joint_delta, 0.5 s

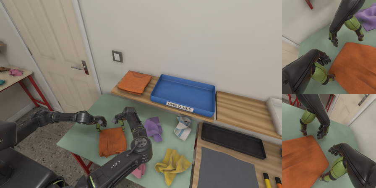R joints 88 32 -103 74 114 -51 -28, 550 -103 66, -16 -4 -99, 45 89 -11, 84, tips 14 -3 124, 21 97 126, 4 96 125, -12 97 122, -27 97 106. L joints 65 21 -75 104 39 -89 81, 484 4 68, -10 -12 -99, -99 -5 11, 42, tips 15 -18 124, 21 -76 126, 4 -75 126, -13 -76 122, -28 -78 109. Torso joints 355. Base. Camera 54 -475 923, 69 28 -67, 38 -93 0

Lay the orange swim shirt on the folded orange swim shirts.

R489488501483495506494475t500513500i500488500m500487500r500488500l500489504 L490506497490489521494499t500500500i500500500m500500500r500500500l500500500 B500500500
